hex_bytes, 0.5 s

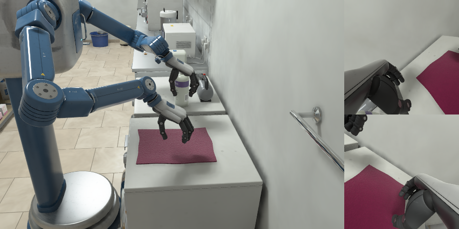R 14 727 1176, 2 100 0, 100 -2 -3, 64, tips 21 24 176, 30 109 178, 5 109 178, -17 110 173, -39 113 155. L 59 641 1465, 2 100 0, -100 2 3, 60, tips 22 -26 177, 30 -107 178, 6 -107 178, -17 -108 173, -39 -111 155. Camera 828, 0 47 89, 100 0 0

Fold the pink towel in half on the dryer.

5A88B28D77FF7E183687F800800800800800800800800800800800800800800800B859FDC0980C7F683E8E8800800800800800800800800800800800800800800800
